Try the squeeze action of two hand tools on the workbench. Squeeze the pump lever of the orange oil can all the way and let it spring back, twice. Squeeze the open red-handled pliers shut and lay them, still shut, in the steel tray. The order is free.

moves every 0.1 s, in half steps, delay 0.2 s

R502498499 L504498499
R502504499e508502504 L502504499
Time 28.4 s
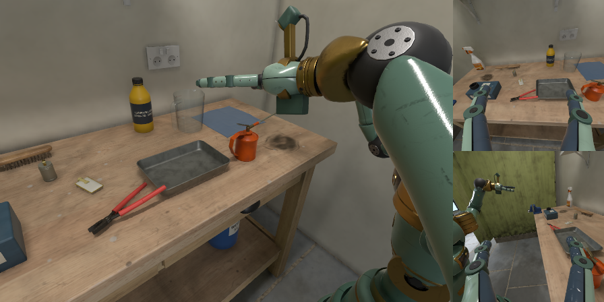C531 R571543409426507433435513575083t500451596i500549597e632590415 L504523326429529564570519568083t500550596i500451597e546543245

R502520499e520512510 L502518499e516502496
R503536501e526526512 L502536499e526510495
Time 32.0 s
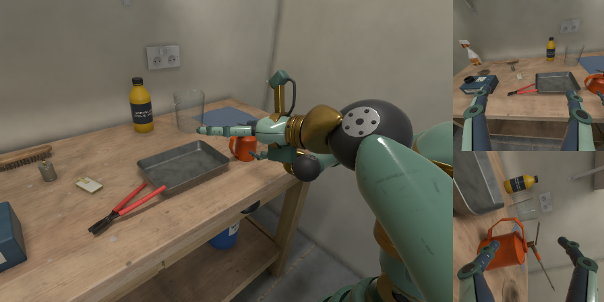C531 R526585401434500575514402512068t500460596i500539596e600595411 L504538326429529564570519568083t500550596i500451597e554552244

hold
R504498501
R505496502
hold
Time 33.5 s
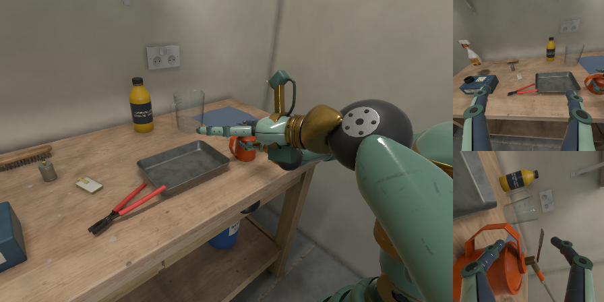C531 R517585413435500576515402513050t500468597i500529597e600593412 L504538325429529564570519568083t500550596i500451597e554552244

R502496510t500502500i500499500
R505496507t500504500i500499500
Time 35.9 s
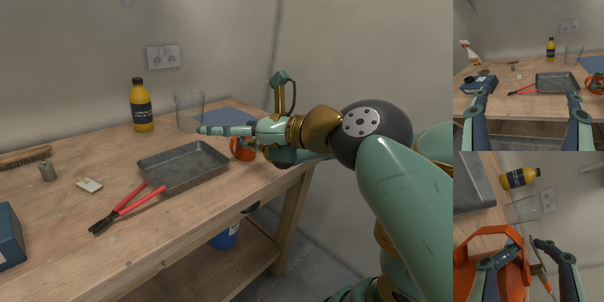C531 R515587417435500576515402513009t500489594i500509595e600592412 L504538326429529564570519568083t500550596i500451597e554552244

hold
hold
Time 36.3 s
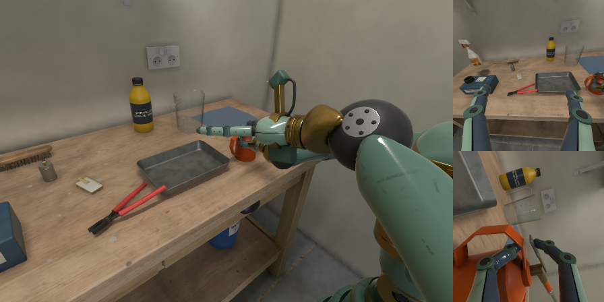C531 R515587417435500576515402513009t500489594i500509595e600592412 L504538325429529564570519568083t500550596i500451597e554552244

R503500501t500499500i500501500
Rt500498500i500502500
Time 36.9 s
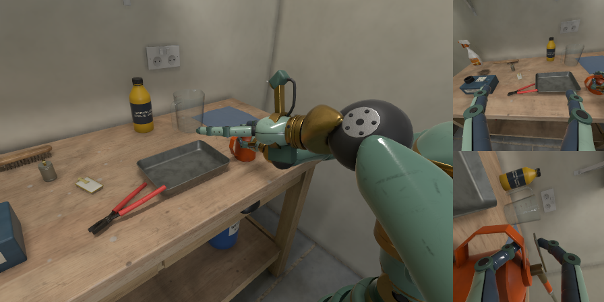C531 R515587417434500576515402513017t500487595i500515596e600592412 L504538325429529564570519568083t500550596i500451597e554552244

R505492502t500488501i500508500
R504492501t500493501i500507500
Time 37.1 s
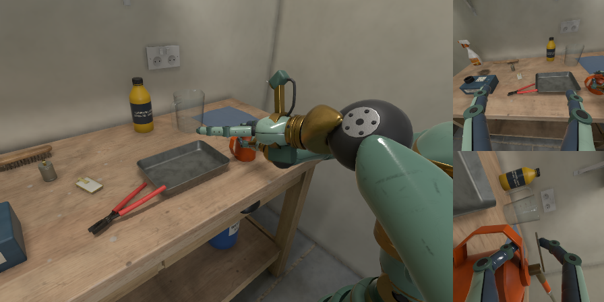C531 R515586417434500576515402513022t500484595i500517596e600592413 L504538325429529564570519568083t500550596i500451597e554552244

R504492501t500495500i500507499
R503492501t500498500i500504500
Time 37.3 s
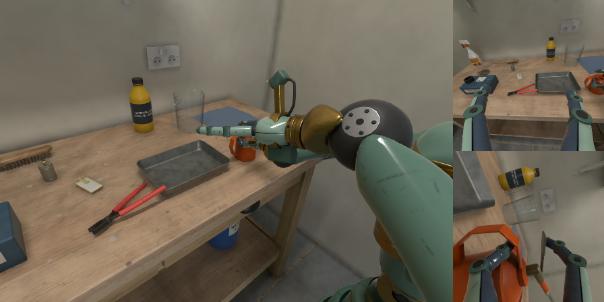C531 R516585417434500576515402513034t500478596i500523597e600592413 L504538326429529564570519568083t500550596i500451597e554552244

Ri500501500
R504496499
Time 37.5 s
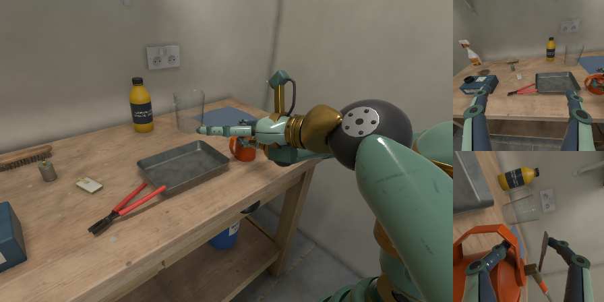C531 R516585417434500576515402513042t500474596i500527596e600592413 L504538326429529564570519568083t500550596i500451597e554552244

Rt500501500i500498500
R502500499t500507499i500490499
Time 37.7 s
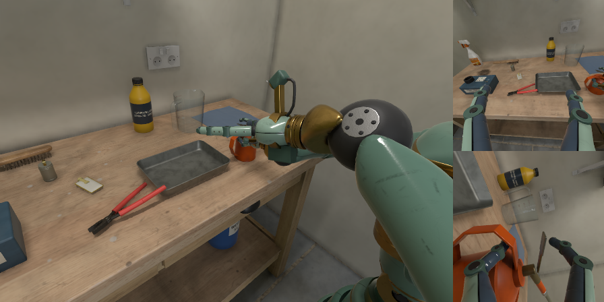C531 R516584417435500576515402513045t500473596i500529596e600591413 L504538325429529564570519568083t500550596i500451597e554552244

R502502499t500505500i500495500
R502504499t500504500i500495500
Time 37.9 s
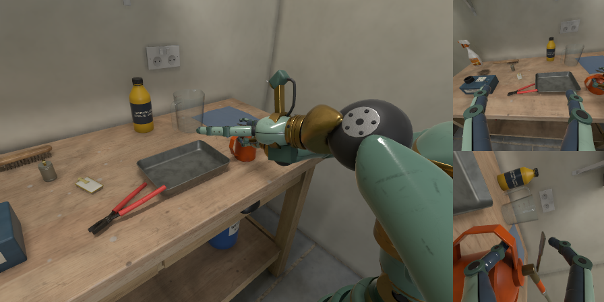C531 R516584417434500576515402513044t500473596i500528596e600591413 L504538325429529564570519568083t500550596i500451597e554552244

R502504499t500503500i500495500
R502506499t500510498i500484497
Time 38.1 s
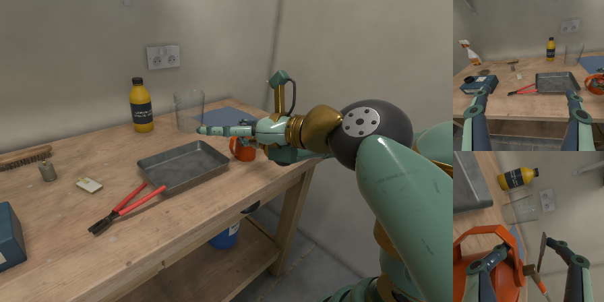C531 R516585417435500576515402513034t500477596i500523596e600591413 L504538325429529564570519568083t500550596i500451597e554552244

R502506499t500512497i500480495
R502506499t500516494i500473489
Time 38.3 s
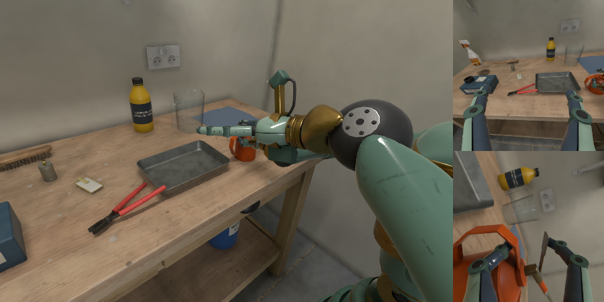C531 R516585417435500576515402513034t500479596i500523596e600592413 L504538325429529564570519568083t500550596i500451597e554552244

R504504499t500514494i500476489
R503504497i500482491
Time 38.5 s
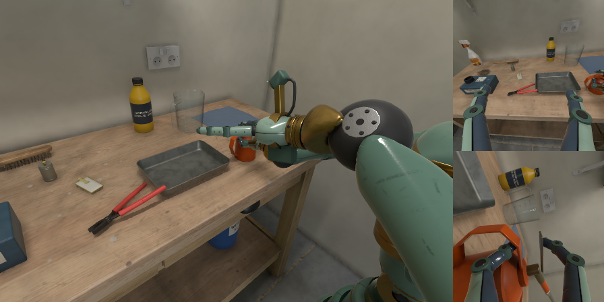C531 R515586417435500576515402513021t500485595i500517596e600592413 L504538325429529564570519568083t500550596i500451597e554552244

Rt500511497i500488496
Rt500508498i500490497
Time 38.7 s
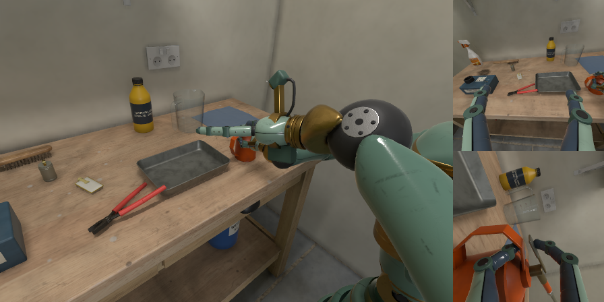C531 R515587417435500576515402513010t500488594i500510594e600592412 L504538326429529564570519568083t500550596i500451597e554552244

Rt500510497i500486495
Rt500507497i500487495
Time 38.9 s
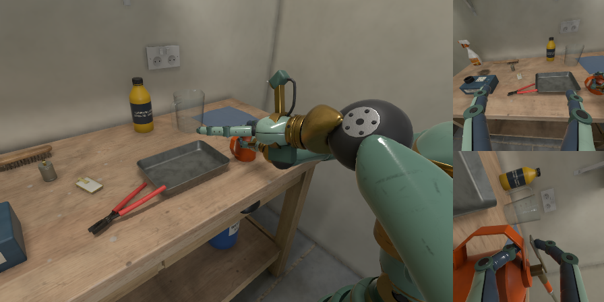C531 R515587417435500576515402513010t500489594i500510594e600593412 L504538325429529564570519568083t500550596i500451597e554552244

Rt500504499i500491497
hold
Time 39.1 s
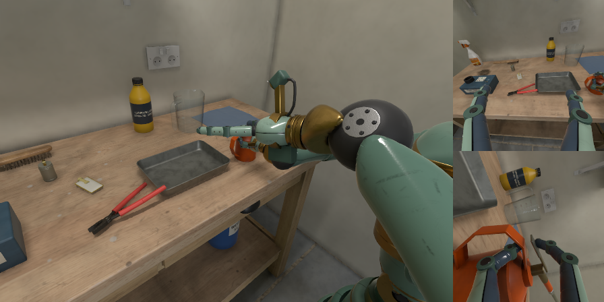C531 R515587417435500576515402513011t500490594i500511595e600593412 L504538325429529564570519568083t500550596i500451597e554552244

hold
Rt500503499i500493498 L484514514501492496500
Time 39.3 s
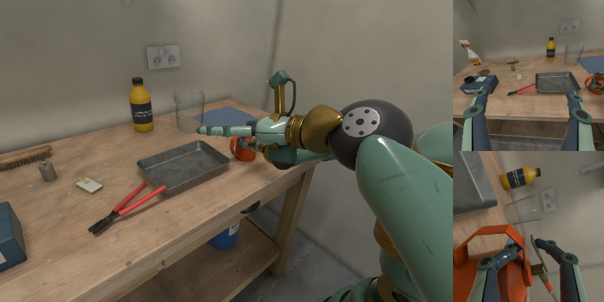C531 R515587417435500576515402513011t500490594i500512595e600593412 L504538325429529564570519568083t500550596i500451597e554552244

Rt500501499i500498499 L463532528503484490500
R503498501t500499500i500501500 L445546541503476486500
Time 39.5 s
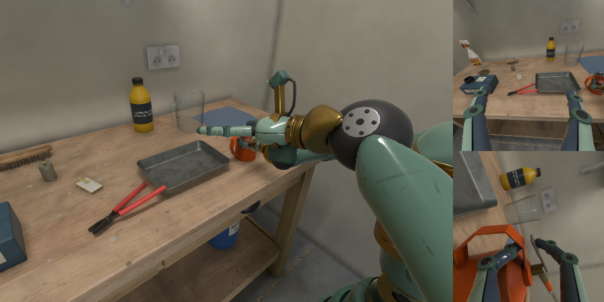C531 R515587417435500576515402513011t500489595i500512595e600593412 L504538325429529564570519568083t500550596i500451597e554552244

R503494501 L435556549503468484500
R503494503t500498500i500501500 L429560556504464482500
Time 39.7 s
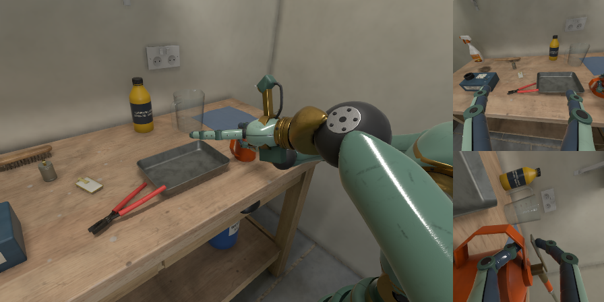C531 R515587417435500576515402513012t500489595i500512596e600593412 L500542328427531560567516573083t500550596i500451597e549550246

R505492502i500498499 L427560556505460479500
R504492501t500493500i500503500 L429558551506454475500
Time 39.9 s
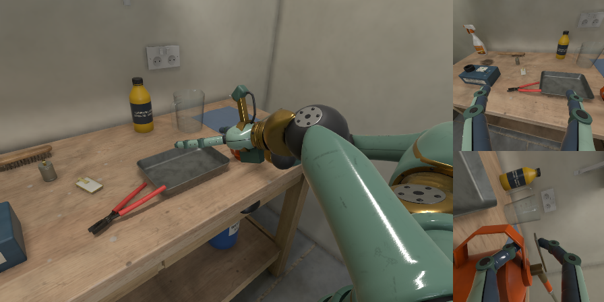C531 R515587417434500576515402513018t500487595i500516596e600593412 L492548334422536552559512580083t500550596i500451597e539549252

R504492501t500491500i500504500 L434556547507450472500t500499501i500502501e395618640
R504492501t500489500i500507500 L442552546506448470500t500494502i500510503
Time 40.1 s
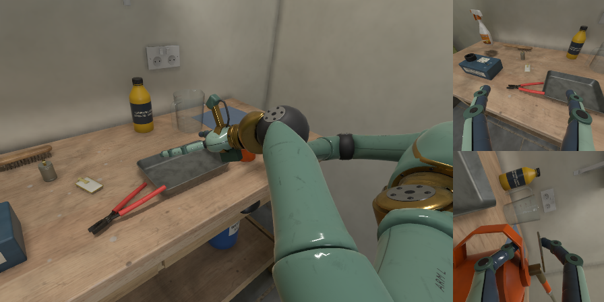C531 R515586417434500576515402513022t500485595i500518596e600592413 L484554340419541541548506588083t500550596i500451597e524554262

R504492501t500492501i500507500 L449546546504448471500t500499500i500501500e455552627
R504492501t500495501i500507500 L451544541504448469500t500494502i500509503e470516606
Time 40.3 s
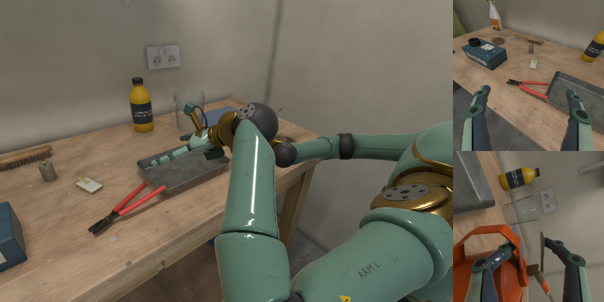C531 R515586417434500576515402513030t500481596i500522597e600592413 L476561345417549527531499595083t500550597i500451597e513567277

R504492499t500495501i500506500 L454538538506448470500t500501498i500497498e480488590
R504496494t500497500i500503500 L458536532506448470500t500495501i500507501e486476579
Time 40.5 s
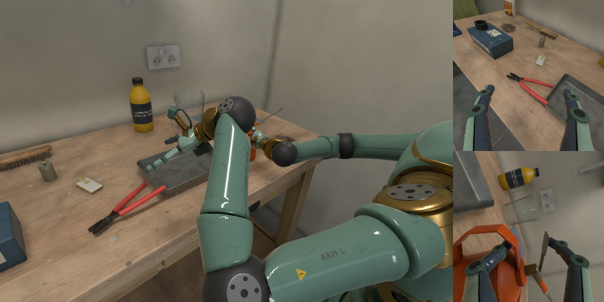C531 R516585417434500576515402513040t500474596i500525597e600592413 L470567350420558512512495599079t500546598i500456599e508574290

R503498490t500495500i500503500 L463534528504448471500t500502499i500496498e492472577
R502500489t500497500 L468530522505452473500t500502499e496470576
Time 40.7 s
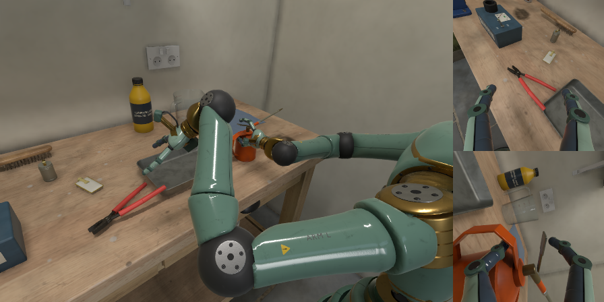C531 R516584417435500576515402513046t500472597i500529597e600592413 L465571354426567498491493599076t500545598i500457599e506573300

R506498487t500496500i500503500 L471532519504456477500e501472568
R516498479t500498500 L471544515504466482500e504484558
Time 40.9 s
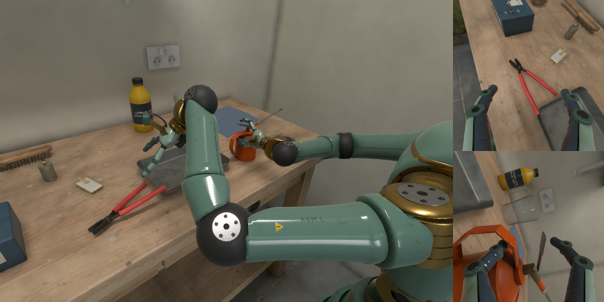C531 R516584416435500576515402513050t500470596i500530597e600592413 L461576357436575486471494596074t500544598i500459599e505569308

R528500471t500497500i500504500 L474556510503474486500e506492545
R537500461i500503500 L482554502502480489500
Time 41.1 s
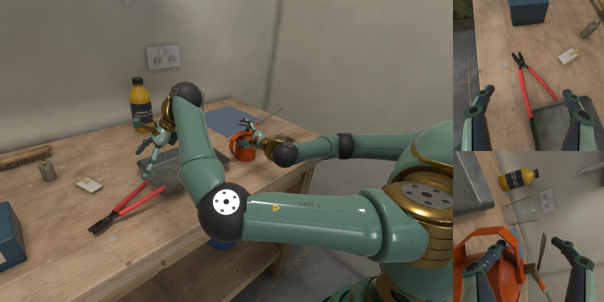C531 R516584415434500576515402513053t500468597i500532597e599592412 L457579359446581477455496589081t500546597i500455597e506566315

R546494456t500497500i500503500e504508501 L490542497503482490500
R547476466497500497500i500502500e505496507 L499526496
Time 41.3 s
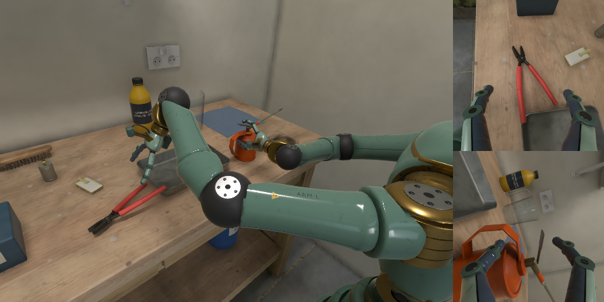C531 R518585412434500576515402513056t500466597i500533597e600593412 L454586360454584473446498584082t500547596i500454597e506566320

R546460486494500494500t500495500i500504500e507486512
R546456509488502491500e516482520 L504498499500500500500
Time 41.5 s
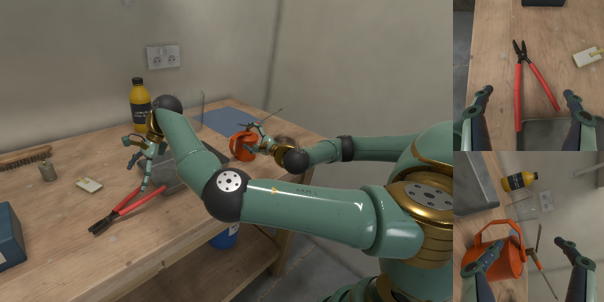C531 R523584407434500576515402513060t500465597i500535597e601594412 L453591360459586470441500580082t500547596i500454597e507566322

R546460526484500486500t500496500i500505500 L504498499
R546460534484500485500t500496500i500504500
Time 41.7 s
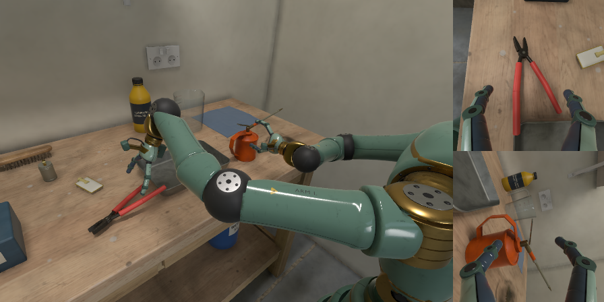C531 R527580405434503575512402515063t500463597i500536597e602593413 L453592360460587470440500580082t500547596i500454597e507567322

R546462534484500485500i500505500
R545462535482500485500t500496500i500505500
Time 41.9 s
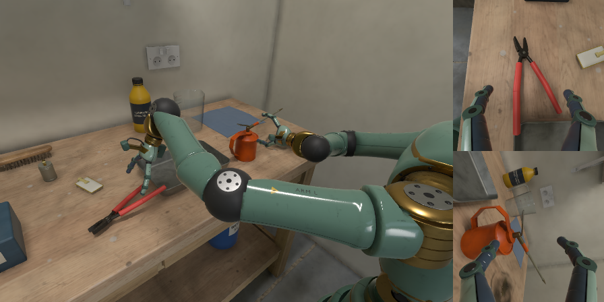C531 R532576408435511575508403521068t500460597i500539597e604591416 L453592360460587470440500580082t500547596i500454597e507567323

R545462535482500485500t500497500i500505500
R546462534482500485500t500495500i500504500e525472523
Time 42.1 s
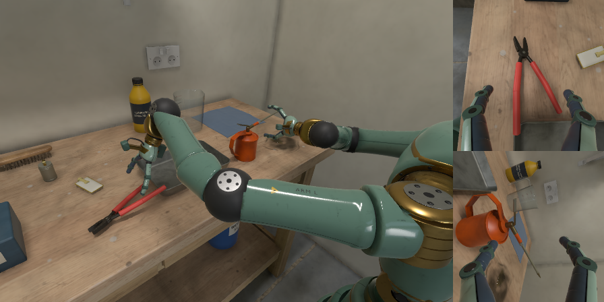C531 R537573411436519574502404527073t500458597i500542597e607589419 L453592360460587470440500580082t500547596i500454597e507567322

R546464534484500485500i500504500
R538470529487500488500t500496500
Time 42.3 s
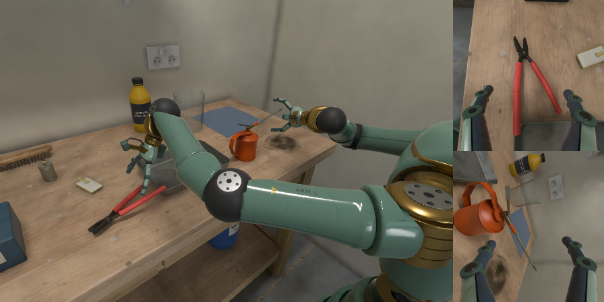C531 R541569415437528572497406534079t500455597i500545597e610587421 L453592360460587470440500580082t500547596i500454597e507567322

R529476521490500491500
R517486511
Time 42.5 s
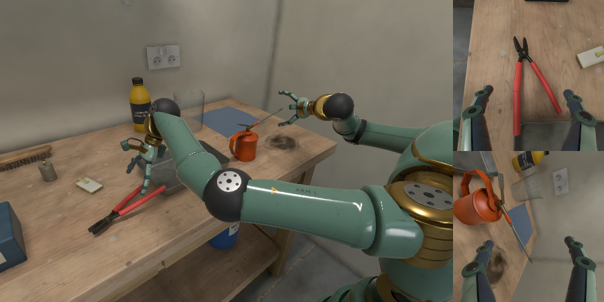C531 R546565419439536570492409540083t500452597i500548597e613583423 L453592360460587470440500580082t500547596i500454597e507567322

R508494504497500499500
hold
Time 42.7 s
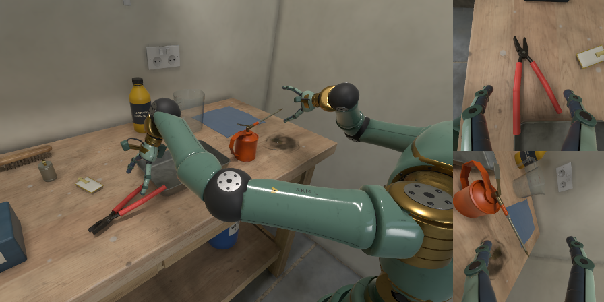C531 R549563421440541569488411543083t500450597i500549597e614582424 L453592360460587470440500580082t500547596i500454597e507567322

hold
hold
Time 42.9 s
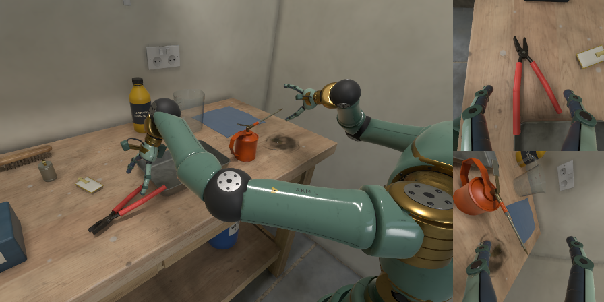C531 R550562422440542568488411544083t500450597i500549597e614581425 L453592360460587470440500580082t500547596i500454597e507567322

hold
L506496498
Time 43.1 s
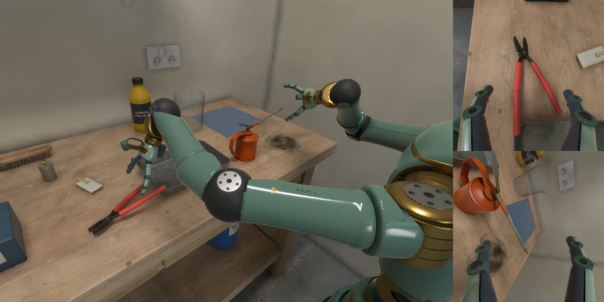C531 R550562422440542568488411544083t500450597i500549597e614581425 L453592360460587470440500580082t500547596i500454597e507567322

L508494497
L506496498
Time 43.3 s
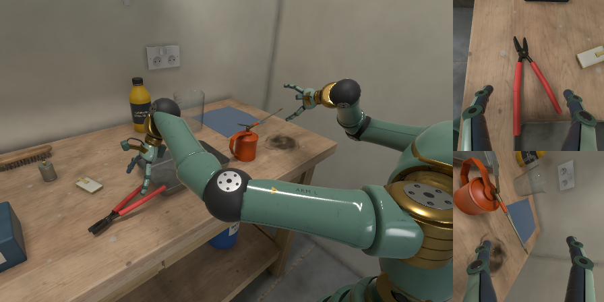C531 R550562422440542568488411544083t500450597i500549597e614581425 L453592360460587470440500580082t500547596i500454597e507567322

hold
hold
